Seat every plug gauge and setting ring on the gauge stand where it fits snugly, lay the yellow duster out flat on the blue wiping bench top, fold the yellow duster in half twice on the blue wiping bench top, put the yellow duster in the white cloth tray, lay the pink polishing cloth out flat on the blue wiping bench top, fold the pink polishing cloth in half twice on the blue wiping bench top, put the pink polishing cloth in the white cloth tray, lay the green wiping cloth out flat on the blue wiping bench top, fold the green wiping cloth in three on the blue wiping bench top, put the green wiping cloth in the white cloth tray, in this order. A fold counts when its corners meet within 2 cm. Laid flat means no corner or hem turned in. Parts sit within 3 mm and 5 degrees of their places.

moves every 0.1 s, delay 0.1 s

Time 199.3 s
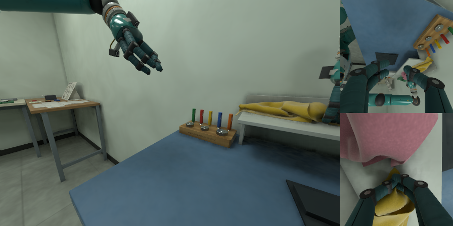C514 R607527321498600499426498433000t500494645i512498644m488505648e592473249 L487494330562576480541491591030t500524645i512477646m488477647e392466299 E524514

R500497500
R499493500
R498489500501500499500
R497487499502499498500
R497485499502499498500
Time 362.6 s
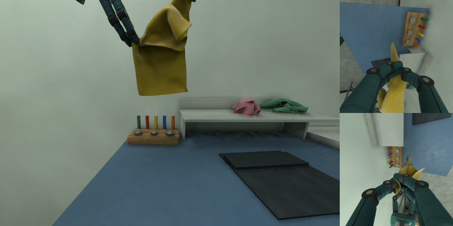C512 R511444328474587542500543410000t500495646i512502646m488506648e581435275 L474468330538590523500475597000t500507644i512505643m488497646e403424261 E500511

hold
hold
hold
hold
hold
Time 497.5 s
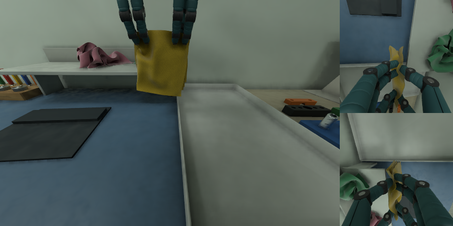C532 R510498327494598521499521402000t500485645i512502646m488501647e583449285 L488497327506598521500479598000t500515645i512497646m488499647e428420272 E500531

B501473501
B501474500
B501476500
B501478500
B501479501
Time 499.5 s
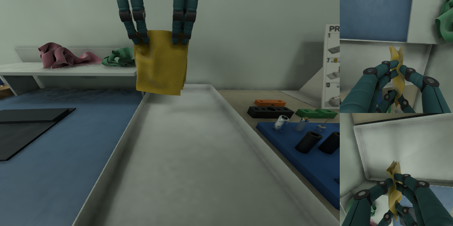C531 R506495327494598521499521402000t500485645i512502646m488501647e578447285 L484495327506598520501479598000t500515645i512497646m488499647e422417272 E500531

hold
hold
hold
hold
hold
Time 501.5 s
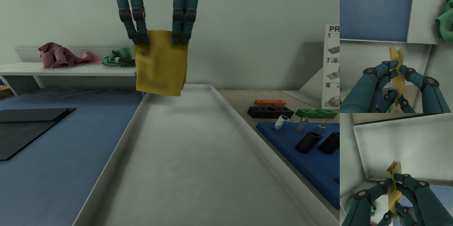C531 R506495327494598521499521402000t500485645i512502646m488501647e578447285 L484495327506598520501479598000t500515645i512497646m488499647e422417272 E500531

hold
hold
hold
hold
hold
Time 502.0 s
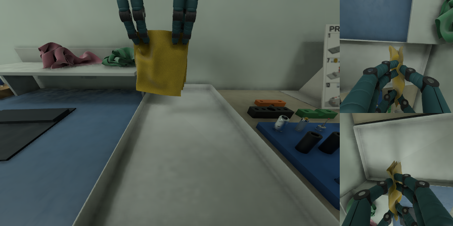C531 R506495327494598521499521402000t500485645i512502646m488501647e578447285 L484495327506598520501479598000t500515645i512497646m488499647e422417272 E500531

hold
hold
hold
hold
hold
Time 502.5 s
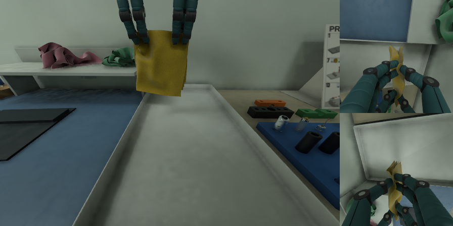C531 R506495327494598521499521402000t500485645i512502646m488501647e578447285 L484495327506598520501479598000t500515645i512497646m488499647e422417272 E500531

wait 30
R501500502 L501500501
R502500504501500500500 L502500503501500500500
R504500507502500500500 L504501506502500500500
R507501509502500500500 L506502510502500500500
R510501513503501500500 L508502513503501500500
R512502516503501500500 L510501516504501500500
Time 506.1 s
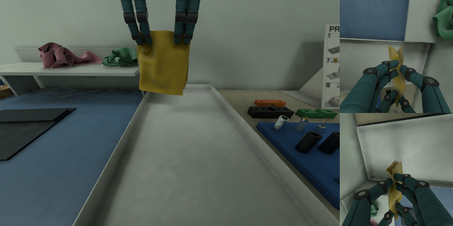C531 R508495330494597523499523403000t500485645i512502646m488501647e579447285 L485495330506597522501477597000t500515645i512497646m488499647e424418274 E500531

R512502517504500500500 L511501517504500500500
R512502517504500500500 L511502518504500500500
R512501516504501500500 L511502517504501500500
R512501516504501500500 L511502517504501500500
R511502516504501500500 L511503517504500499500
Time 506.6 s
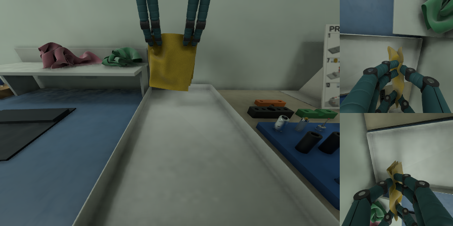C531 R514496339494596529498529404000t500485645i512502646m488501647e582448284 L491496339506596529502471596000t500515645i512497646m488499647e431421277 E500531

R511502517504500500500 L511503517504500499500
R511503517504500500500 L510504518504501500500
R509505517504500500500 L510505518504501500500
R508506518504501500500 L508505517504500500500
R507507518504501500500 L506505517504500500500
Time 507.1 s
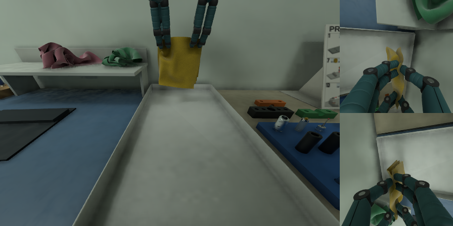C531 R520498348495593536498536407000t500485645i512502646m488501647e584450284 L497498349507593535503465594000t500515645i512497646m488499647e438426280 E500531

R506507517504500499500 L504507517504500500500
R504508516504500500500 L502508517504500500500
R502509517504500500500 L501508517504500500500
R501510518504500500500 L501509517504500500500
R501510519504500500500 L501511518504500500500
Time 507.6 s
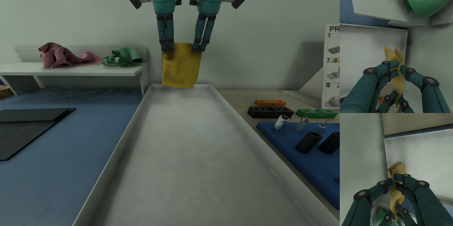C531 R523502358495590543497543410000t500485645i512502646m488501647e582454285 L499502359507590542503458591000t500515645i512497646m488499647e444433283 E500531

R501510518503500500500 L500510518504500499500
R501510517503500500500 L500510517504500499500
R501510516504500500500 L500509517504500500500
R501509515504500500500 L500509516503500500500
R501507513503500500500 L501508514502500500500
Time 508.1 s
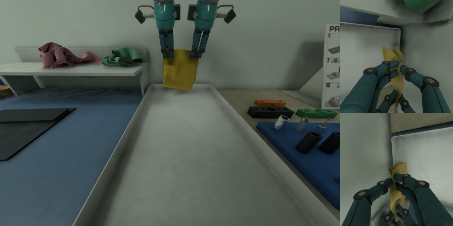C531 R523507367495588548497547412000t500485645i512502646m488501647e579457286 L499507367508588547503452588000t500515645i512497646m488499647e447438285 E500531

R501505509 L501505509502500500500
R501503506 L500503505
hold
hold
L500500500
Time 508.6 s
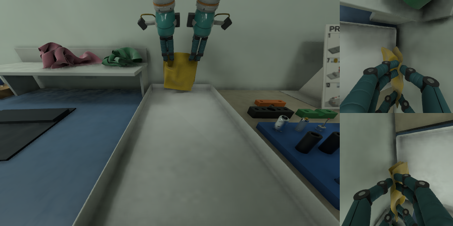C531 R523509371495587550497550413000t500485645i512502646m488501647e577459287 L499509372508587550503450587000t500515645i512497646m488499647e449443286 E500531

hold
hold
hold
hold
hold
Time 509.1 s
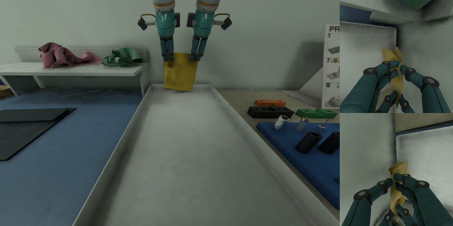C531 R523509371495587550497550413000t500485645i512502646m488501647e577459287 L500509372508586550503450587000t500515645i512497646m488499647e449443286 E500531

hold
R500499500
hold
hold
hold
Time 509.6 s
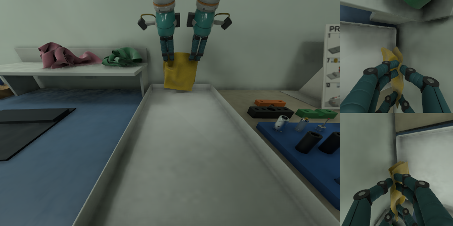C531 R523509371495587550497550413000t500485645i512502646m488501647e577459287 L500509372508586550503450587000t500515645i512497646m488499647e449443286 E500531

hold
hold
R500503500 L500503500
R499507500 L500507500
R499510499 L500511499
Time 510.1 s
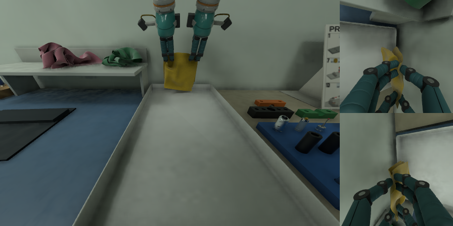C531 R523510371495587550497550413000t500485645i512502646m488501647e577459287 L500510372508586550503450587000t500515645i512497646m488499647e449443286 E500531

R499510499501500500500 L500512499
R500511499 L500512499501500500500
R500512499 L499512499
R500512499 L499512499
R500511499501500500500 L500511499
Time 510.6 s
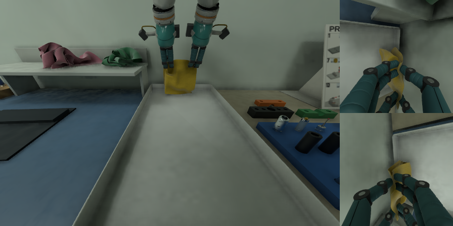C531 R523517371495586551498550414000t500485645i512502646m488501647e577463287 L499517371508586550503449586000t500515645i512497646m488499647e449446287 E500531

R500510500 L500510498501500500500
R501508500 L500508498
R501505500 L500504499
L500502500
R500500500
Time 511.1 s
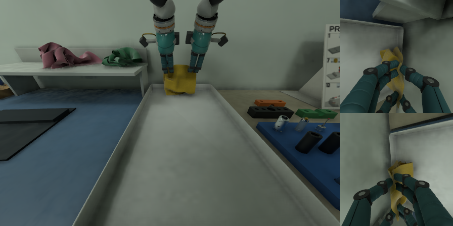C531 R523520371495586551498551414000t500485645i512502646m488501647e578465287 L499521371508586551503449586000t500515645i512497646m488499647e449447287 E500531

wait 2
R500497500 L500496500
R501493500 L500492501
R501489500 L500489500
R499489498 L500489499
R499492495 L500492495e499489497
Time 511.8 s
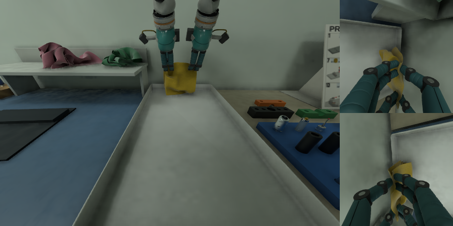C531 R523517371495586551497551414000t500485645i512502646m488501647e578463287 L499517371508586551503449586000t500515645i512497646m488499647e448445287 E500531

R500496491 L500497492
R501501489 L500501490
R500506488 L500505488
R499507488 L499506489
R499508489501500500500 L499507490501500500500
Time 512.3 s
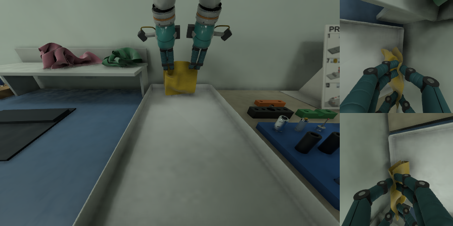C531 R523517366495586551497551414000t500485645i512502646m488501647e581462286 L499517367508586551503449586000t500515645i512497646m488499647e447441286 E500531

R500508490 L499509491
R500508491 L500509491
R500507492501500500500 L501507491
R500507493 L500506493501500500500
L500504496
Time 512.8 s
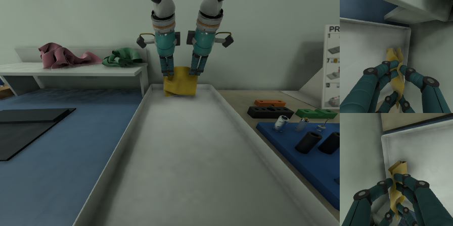C531 R523521361495585553498553415000t500485645i512502646m488501647e585464285 L499521362508585552503448585000t500515645i512497646m488499647e446438285 E500531

hold
R500500500
hold
hold
R500501498 L500501496
R500503496501500500500 L500501493
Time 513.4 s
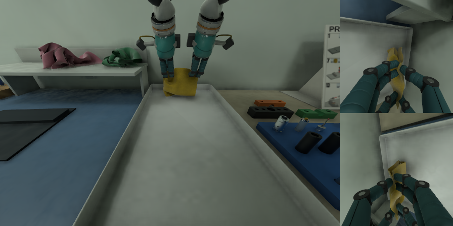C531 R523522360495585553498553415000t500485645i512502646m488501647e585465285 L500522360508585553503447585000t500515645i512497646m488499647e446438285 E500531

R500505493 L500501490501500500500
R500506492501500500500 L500503487502500500500
R500506492 L499504487
R499507492501500500500e503499499 L499505487
R499508492 L499507488501500500500
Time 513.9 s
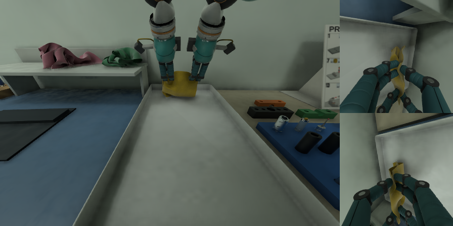C531 R522525356495584555498554416000t500485645i512502646m488501647e588465284 L499524354508584554503445584000t500515645i512497646m488499647e446434283 E500531

R500508492501500500500 L500508489e505495498
R500508493501501500500 L501507491
R500506495 L501505493
R499504497 L499502496501500500500
hold
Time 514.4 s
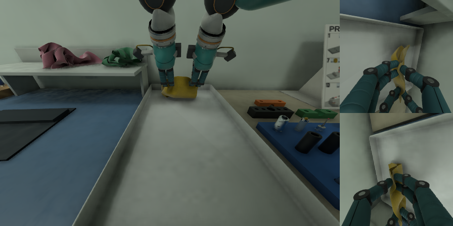C531 R522528353496583556497556417000t500485645i512502646m488501647e589466284 L499527350508583555503444583000t500515645i512497646m488499647e447432283 E500531

hold
hold
hold
R502500500 L502501499
R504501499 L505501499
R507502498 L507502498
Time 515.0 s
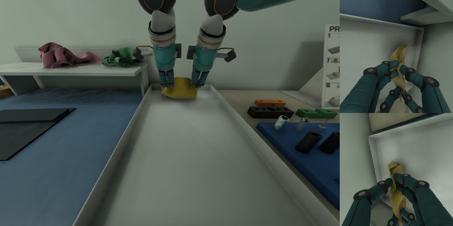C531 R523529352496583556497556417000t500485645i512502646m488501647e589467284 L500527349508583556503444583000t500515645i512497646m488499647e448432283 E500531

R508502498 L508503498
R509502498 L509503498
R510502498 L509502498
R510502498 L509502498
R509502498 L509502498
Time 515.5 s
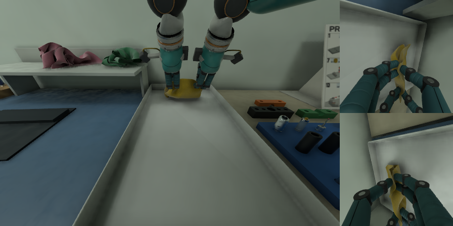C531 R528530351496583556497556417000t500484645i512502646m488501647e594467281 L505529348508583556503444583000t500515645i512497646m488499647e451434283 E500531

R508502498 L508502498
R506502499 L506502498
L503502499
R501500500
L500500500
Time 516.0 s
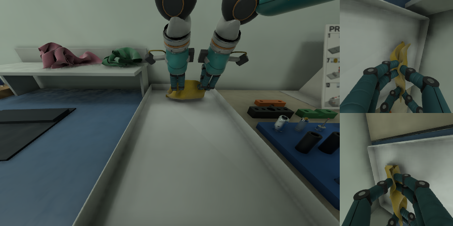C531 R530531351496583556497556417000t500485645i512502646m488501647e596467281 L507529347508583556503444583000t500515645i512497646m488499647e453435283 E500531

hold
R500500500501500500500 L500500499
R499503498 L499503498501500500500
R498506496502500500500 L498506496502500499500
R497508495503500500500 L496509493503500500500
R497509494504500500500 L495509492504500500500
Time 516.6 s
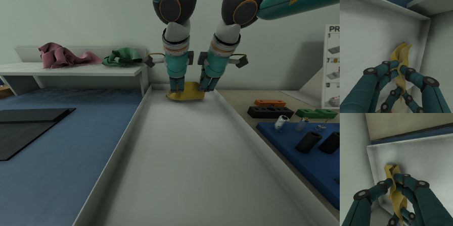C531 R530532350496582558497558418000t500484645i512502646m488501647e596468280 L507531346508582557503442582000t500515645i512497646m488499647e453435283 E500531

R497510493504500499500 L496510492504500500500e496506503
R497510493504500499500 L497511492504499500500
R497510494504500500500 L498512493503499500500
R499509494504500500500 L499511495503500500500
R500508494503500500500 L500511495503500500500
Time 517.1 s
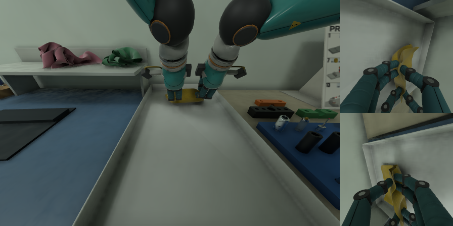C531 R528537346496577564498564423000t500484645i512502646m488501647e597473280 L505537342508577563502437577000t500515645i512497646m488499647e453439285 E500531

R500507494502500500500 L500509495503500499500
R500504497 L500505497
R500502499
hold
hold
Li500510495m500512494
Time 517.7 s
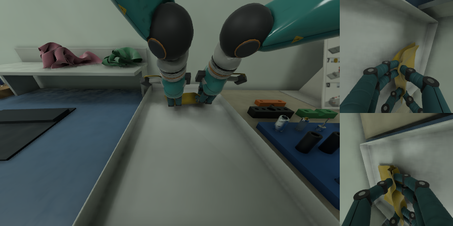C531 R528539345496576565498565424000t500484645i512502646m488501647e597475279 L505540341508575565502435576000t500515645i512497646m488499647e452441285 E500531

Rt500510496i500497497m500495496 Lt500490496i500504497m500505496
Rt500502499i500508500m500508499 Lt500498499i500492500m500492499
Rt500496500i500516501m500517500 Lt500504500i500485500m500483500
Rt500494501i500516501m500517500 Lt500506501i500484501m500483501
Li500489501m500487501
Ri500505500m500506500 Lm500495500
Rt500499500i500501500m500502500 Li500499500
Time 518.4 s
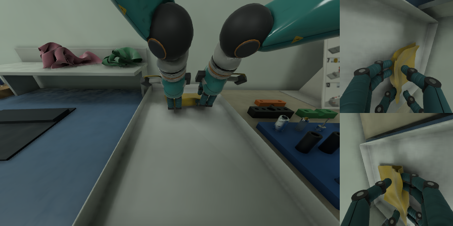C531 R528539345496576565498565424020t500480646i512518647m488518646e597475279 L505540341508575565502435576020t500519645i512482647m488482647e452441285 E500531

hold
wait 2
R500499497498500500500 L499500498498500501500
R500499494495500500500e500492500 L499499495495500501500
R499498491492500501500 L499499491492500500500
R499498489489500501500 L499499488489500500500
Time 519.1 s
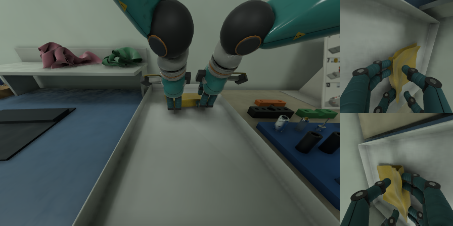C531 R528539343496578563498563422023t500480646i512519646m488519646e597474279 L505540340508578563502437578022t500520646i512481647m488481646e452440285 E500531

R500501487486500500500 L499501486486500501500
R500499488486500500500 L500498488485500501500
R500495491486500500500 L500495492486500500500
R501491495487500500500 L500491496488500500500
R501488499490500501500 L500488499490500500500
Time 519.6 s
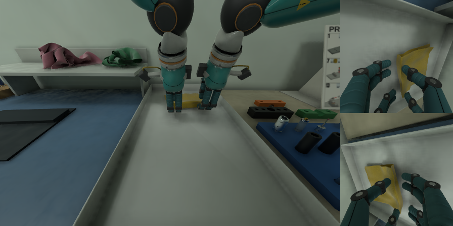C531 R528539337496590543497543410023t500479646i512519646m488520646e596470280 L504539333507590543503457590022t500520646i512481647m488481646e450437284 E500531

R500486501492500501500 L499486501491500500500
R501485502492500500500 L499484502492501500500
R500484503492500500500 L499484502492501500500
R500484503492500500500 L499485502492500500500
R501486502493500500500 L499486502493500501500
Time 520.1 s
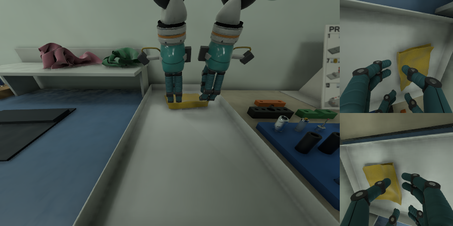C531 R528531337495596528497527404023t500479646i512519646m488520646e594465281 L504531333508596527503473596022t500520646i512481647m488481646e444437285 E500531

R501488502494500500500 L500487503494500501500
R500491502495500500500 L500491502495500500500
R500495501 L500496501
R500498500499500500500
hold
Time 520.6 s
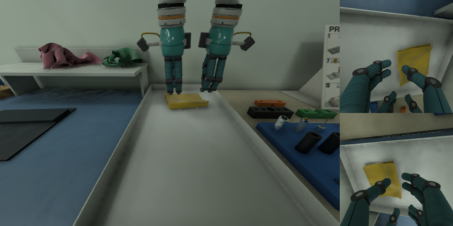C531 R528526337495598518497518402023t500479646i512519646m488520646e591463282 L504526334507598517503482598022t500520646i512481647m488481646e443439285 E500531

hold
R501496500t500496500i500505500m500504500 L499495499t500504500i500496500m500496500
R502490500t500487500i500513500m500513500 L498489498
R504479499t500487500i500513500m500513500 L496479495
R506470497 L493470492
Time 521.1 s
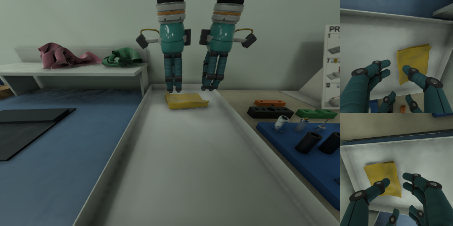C531 R529522337494598518497517402037t500472646i512527647m488526646e592460282 L503523333507598517503482598028t500524646i512478647m488478647e442435284 E500531

R507462497m500504500e506477495 L491462490
R509459498501498500500 L489459489499500500500e485473488
R514461499502494498500 L486462489499500497500
R520466501504491497500 L482467490498500495500
R522472502505488497500 L478476493498500493500
